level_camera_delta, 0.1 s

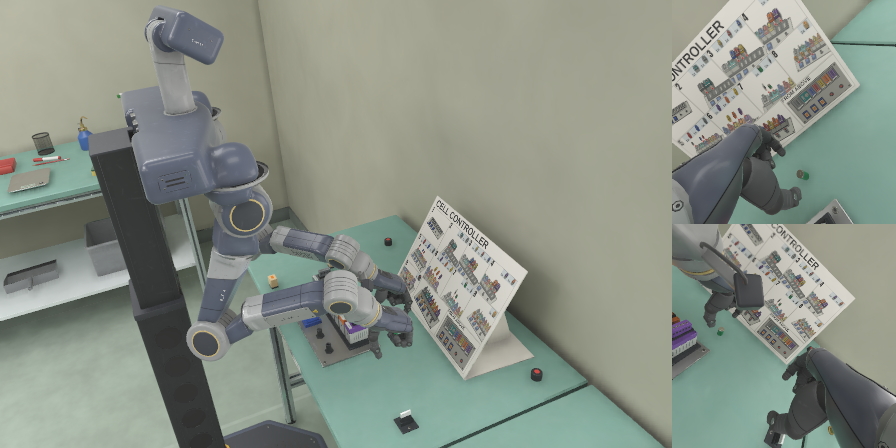R 42 844 938, 0 100 0, 89 0 46, 31, tips 15 15 124, 15 79 125, 6 43 74, -10 41 66, -21 39 60. L 62 915 1142, 0 100 0, -97 0 -24, 32, tips 15 -14 124, 15 -79 125, 6 -44 74, -10 -40 66, -22 -39 60. Base. Camera 986, -5 49 87, 100 9 0

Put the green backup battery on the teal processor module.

R500500500500500500501t500500500m500500500r500500500l500500500 L501512500501500500495t500495500i500505500m500500499r500500500l500500500 B500500500
